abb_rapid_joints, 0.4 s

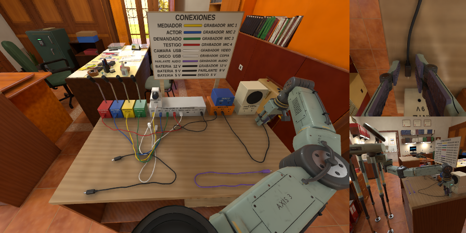R joints 70 94 -82 47 93 -86 -24, 754 -491 23, 23 1 -97, -3 100 0, 28. Torso joints 618. Base. Head 0 41. Camera 240 0 505, 75 0 -66, 0 -100 0
MoveAbsJ [70.0,93.6,-82.3,47.5,92.9,-86.1,-24.2], vmax, fine, tool0;
g_MoveTo 28.2;
Set_torso [617.9];
Set_base [0.0,0.0,0.0];
Set_head [0.1,41.2];

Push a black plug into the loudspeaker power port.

MoveAbsJ [69.4,93.6,-82.4,46.7,92.8,-86.5,-24.4], vmax, fine, tool0;
g_MoveTo 8.2;
